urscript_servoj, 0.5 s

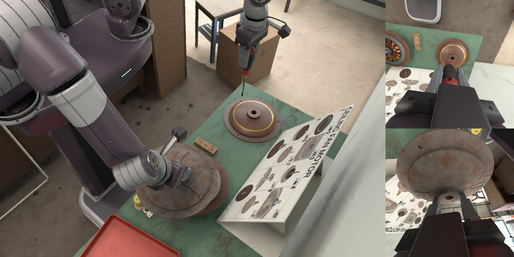R joints -5 18 52 79 48 46 47, 421 -38 229, -9 53 -85, -98 -17 0, 48. L joints 31 12 33 101 0 34 145, 361 370 271, 0 0 -100, 5 100 0, 33. Torso joints 853. Base. Camera 676 -288 865, -38 47 -80, 78 63 0
servoj([-0.0866, 0.3109, 0.9014, 1.3750, 0.8321, 0.8036, 0.8147]) # right
rq_move(123) # right
servoj([0.5446, 0.2035, 0.5783, 1.7641, 0.0066, 0.5950, 2.5370]) # left
rq_move(165) # left
set_torso([0.853])
set_base([0.000, 0.000, 0.0000])

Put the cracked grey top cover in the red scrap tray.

servoj([0.1918, 0.2922, 0.9247, 1.4119, 0.8110, 0.8086, 0.7277]) # right
rq_move(151) # right
servoj([0.5441, 0.2024, 0.5786, 1.7650, 0.0053, 0.5941, 2.5385]) # left
rq_move(192) # left
